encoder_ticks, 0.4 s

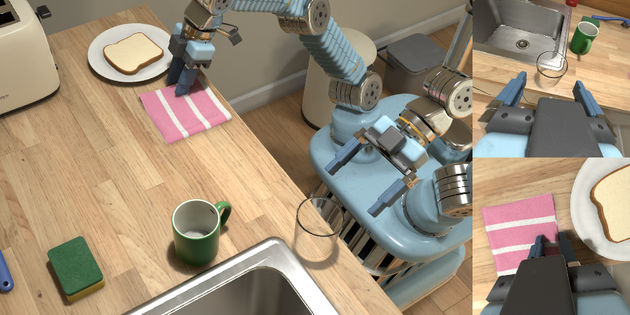R joints -14 27 7 41 -29 95 11, 594 -224 930, 38 -1 -92, -3 -100 0, 31. L joints -26 -8 3 84 -44 61 29, 501 236 1027, 83 6 -55, 7 -100 0, 94. Torso joints 236. Camera 992 615 1813, -35 -53 -77, -85 52 3
1886,2355,2127,2520,1716,3127,2168,31,1754,1962,2085,3006,1544,2745,2378,94,236

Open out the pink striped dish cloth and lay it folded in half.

1867,2360,2119,2518,1689,3133,2168,21,1754,1962,2085,3006,1544,2745,2378,94,236
